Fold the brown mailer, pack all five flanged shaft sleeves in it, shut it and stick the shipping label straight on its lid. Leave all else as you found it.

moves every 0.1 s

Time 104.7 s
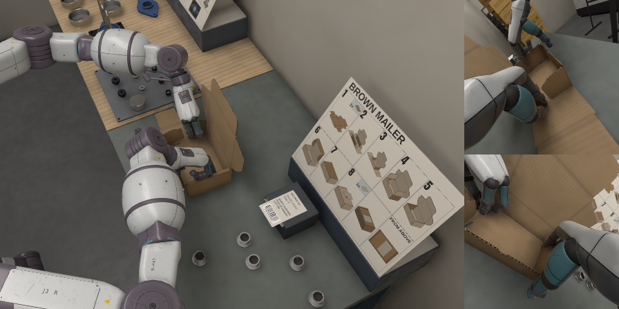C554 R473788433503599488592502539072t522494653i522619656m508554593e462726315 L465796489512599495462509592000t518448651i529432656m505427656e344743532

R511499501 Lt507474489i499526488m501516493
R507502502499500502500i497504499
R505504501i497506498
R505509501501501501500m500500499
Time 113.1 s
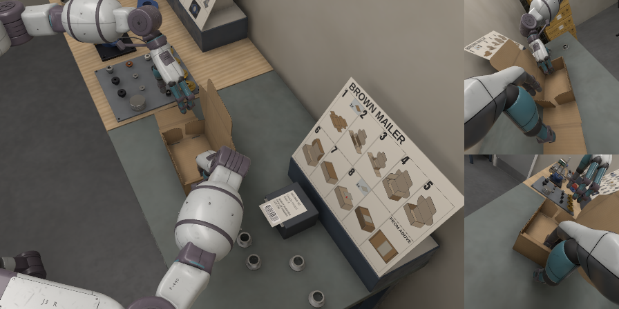C554 R484795433502600495460505592029t521530653i530579655m506581654e460730309 L453767500506600493434509575101t521503653i529382655m506382655e326728542

Rt500504500i500494500m500495500
Rt500504500i500499500m500495500
Rt500504500m500495500 Lm500501500
Rt500504500m500495500 Lt500502500i498497500m500517497
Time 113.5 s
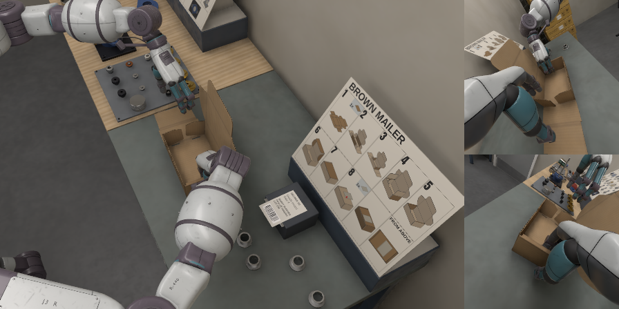C554 R484795433502600495460505592021t522535653i530577655m506575654e460730309 L453767500506600493434509575101t521503653i529381655m506382655e326728542

Rt500504500m500495500 Lt500506500i495493499m501548478
Rt500504500m500495500 Lt500509499i493491498m502556456
Rt500504500m499500500 Lt500509498i494493498m502543450
Rt500504500m500501500 Lt500505499m502518465
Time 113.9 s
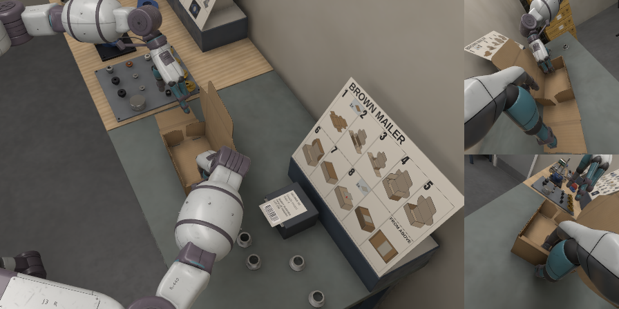C554 R484795433502600495460505592014t522540653i530577655m506572655e460730309 L453767500506600493434509575085t521512652i522371653m508443607e326728542

Rt500504500m500502500
Rt499504500 Lm501502492
Rt499504500 Lm500500494
Rt500504500
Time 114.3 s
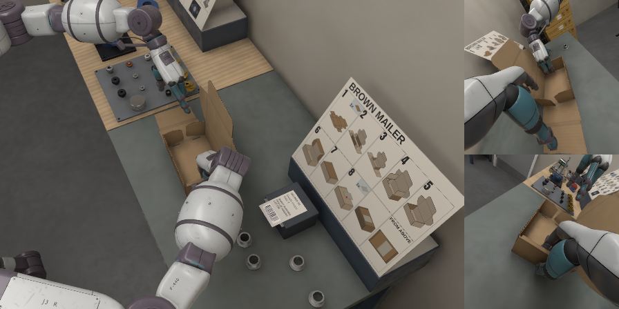C554 R484795433502600495460505592011t521544653i530577655m506573655e460730309 L453767500506600493434509575085t521514652i521371653m509446594e326728542

Rt501505498i500495498m500497499
Rt502516494i500487496m500493497
Rt503526489i500481493m500489495
Rt503528488i500482493m501489495
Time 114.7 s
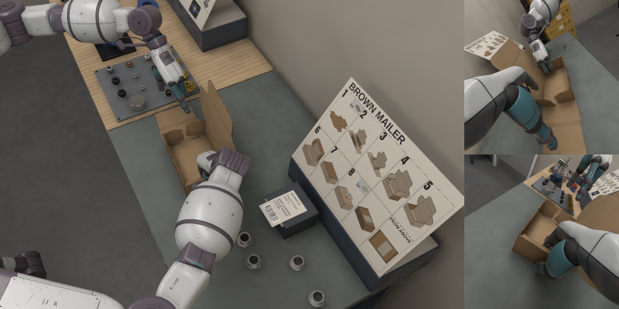C554 R484795433502600495460505592004t522547652i530572653m505572654e460730309 L453767500506600493434509575085t521514652i521371653m508445593e326728542

hold
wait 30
Rt502526489i498482493m500489495
hold
hold
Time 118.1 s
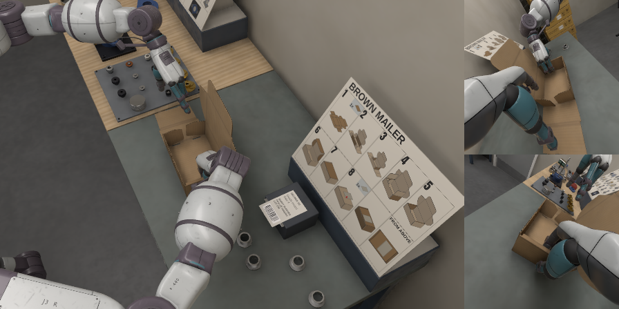C554 R484795433502600495460505592003t522548652i529571653m506571654e460730309 L453767500506600493434509575085t521514652i521371653m508445593e326728542

hold
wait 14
L498503503t500497501i500510502
L496505506499501499500t500494501i500514502
R500500497500499500500 L495506508498501499500t500491501i500515501
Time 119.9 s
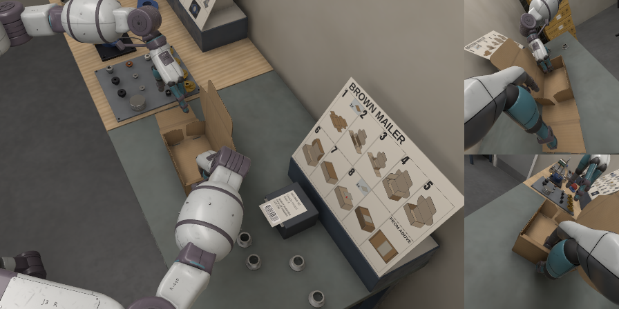C554 R484795433502600495460505592003t521548652i529571653m506571654e460730309 L452768501506600492435510575078t521511653i521380654m508445593e325729542

R501500494500498500500 L495506508498501499500t500489500i500512500e492499502
R502500492499498500500 L495507508499501499500t500489500i500510500e492499502
R502500492499498500500 L495506507499502499500t500489500i500510496
R503499493500497499500 L496506507499502499500t500490500i501511490
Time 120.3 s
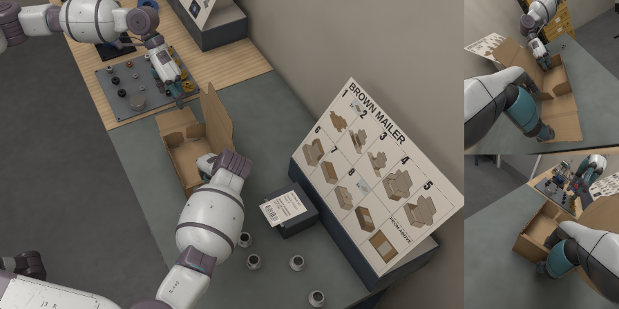C554 R484795430502600495457505590003t522547652i529571653m506571654e459730307 L450771505508599490436513576057t521497653i521395654m508445593e322729543

R502500493 L496507507498501499500t500490499i502510485
R501500496500499500500 L495507507498501499500t501490494i502505491
L495506508499501498500t502488486i501503492
L495506508499501498500t503489481i501503494
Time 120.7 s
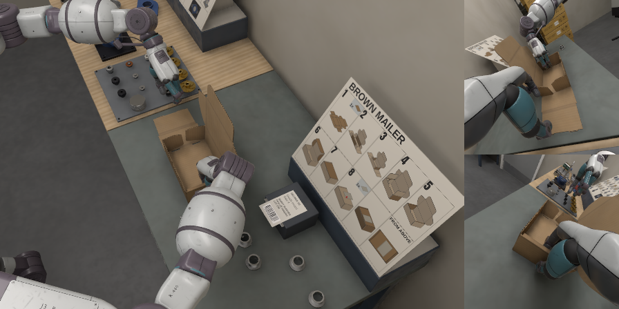C554 R485795428503600495456505589003t522547652i529571653m506571654e459730306 L448773508510599488438516577037t523483647i524405640m508445593e319731543

L495509507499501499500t501489495i501507495m500500499
R500500500t502525489 L497516504t498503503i500500498m500501500
L499526501t500501498i500499500
L500538499t501501492m500500501
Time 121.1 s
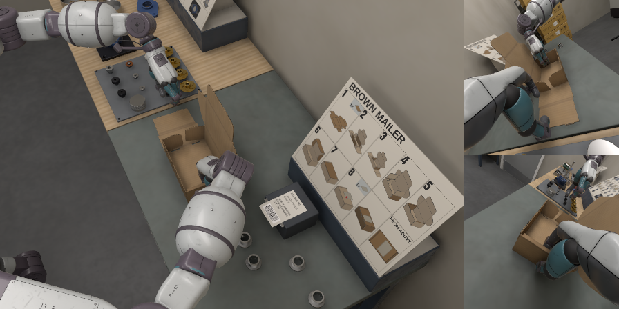C554 R485795428503600495456505589003t521547652i529571653m506571654e459730306 L447781510510599487439517577031t523478641i524408635m508446593e317735542

R500501500 L501545500t501498492e501515496
R500505500 L500542500500500500500e501513496
R500510500 L500533500e501512496
R500514500 L500523500e501509497
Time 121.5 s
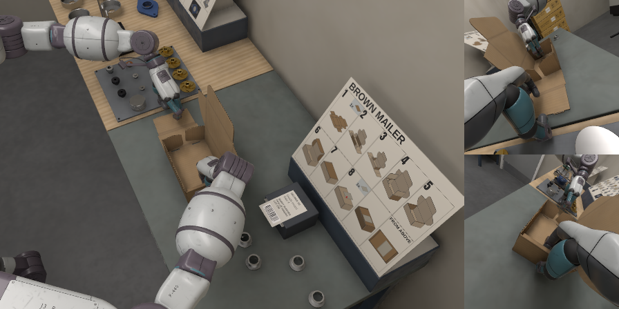C554 R485795428503600496456505590003t521547652i529571653m506570654e459730306 L447798510510599486439517577029t524476633i524408635m508446593e318741540

R500518500 L500516500e500506498
R501518500t504528488i501484493m500491496 L501511500e500503499
R501518499
hold
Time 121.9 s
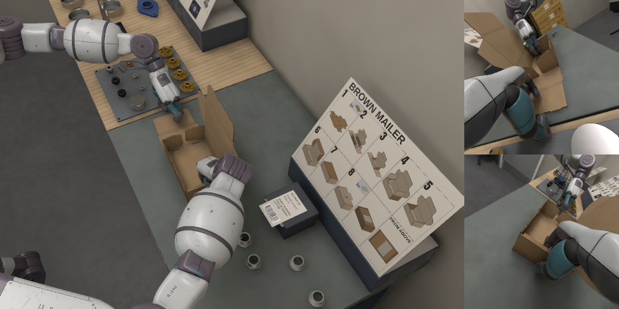C554 R485796429503600496456505590003t522547652i530570653m506570653e459731306 L447800509510599489439515578029t523476633i524408635m508446593e319741540

Lt502501500
R500516499 L501508501
R500508499 L501498501
R501500498 L501489500
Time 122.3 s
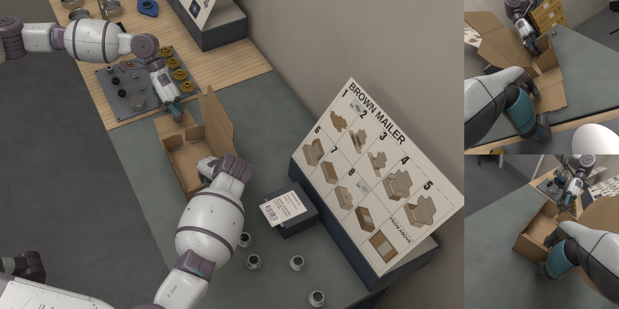C554 R485796429503600496456505590003t522547652i531570653m505570653e459731306 L447799509509599489439515578029t524476633i524408635m508446593e319741540

R502498494 L505488497497501499500
R504499490 L510493493498502499500
R505499488 L512498491499502499500t499500500
R506501489e500496494 L512501493500502500500
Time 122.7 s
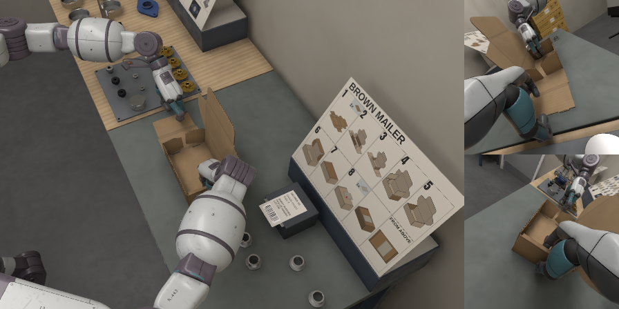C554 R486795425503600496456505589003t522546652i531570653m505570653e458731303 L450796507510598486441517579030t525477633i524408635m508446593e322741539

R504505494 L508507496
R501509498 L502512499
R500513500 L500513501e500502499
R500517500 L500512500
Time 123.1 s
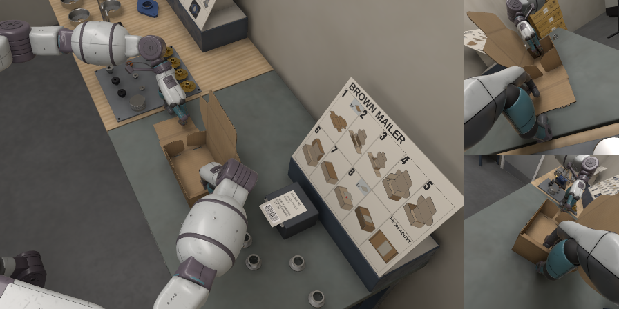C554 R487796423503600496456505590003t522546652i531570653m505570653e458730302 L452800506510599486442517579030t524477633i524408635m508446593e324743538

R501518500 L502508500
hold
hold
L501503493
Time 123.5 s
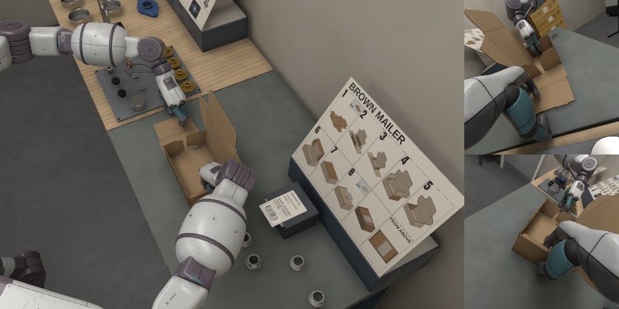C554 R487796423503600496456505590003t522546652i531570652m505569653e458730302 L452801506510599486441517579030t524476633i524408635m508446593e324743538

L501501487500499500500t500500501
L503501487
L504500492
L504497494t501499500
